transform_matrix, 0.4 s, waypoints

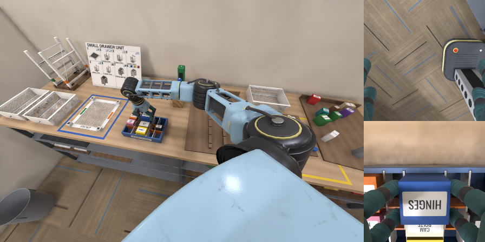R 578 -193 864, 10 -13 -99, -80 -60 0, 48, tips 19 -31 131, 19 33 131, -19 32 131, -19 -32 131. L 378 427 1142, 0 0 -100, 0 -100 0, 112, tips 19 66 131, 19 -66 131, -19 -66 131, -19 66 131. Base. Head -41 53. Camera 110 -48 1399, 45 -40 -80, -66 -75 0
right matrix: 0.593 -0.799 0.102 0.578 -0.788 -0.602 -0.129 -0.193 0.164 -0.003 -0.986 0.864; gripper: 0.048; thumb: 0.019 -0.031 0.131; index: 0.019 0.033 0.131; middle: -0.019 0.032 0.131; ring: -0.019 -0.032 0.131
left matrix: 1.000 -0.001 -0.002 0.378 -0.001 -1.000 -0.002 0.427 -0.002 0.002 -1.000 1.142; gripper: 0.112; thumb: 0.019 0.066 0.131; index: 0.019 -0.066 0.131; middle: -0.019 -0.066 0.131; ring: -0.019 0.066 0.131
base: 0.000 0.000 0.000
head: -0.724 0.921

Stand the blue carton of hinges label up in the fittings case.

right matrix: 0.594 -0.798 0.102 0.577 -0.788 -0.603 -0.129 -0.193 0.165 -0.004 -0.986 0.851; gripper: 0.033; thumb: 0.019 -0.016 0.128; index: 0.019 0.007 0.123; middle: -0.019 0.007 0.123; ring: -0.019 -0.007 0.124
left matrix: 1.000 -0.001 -0.002 0.378 -0.001 -1.000 -0.001 0.427 -0.002 0.001 -1.000 1.142
head: -0.721 0.920
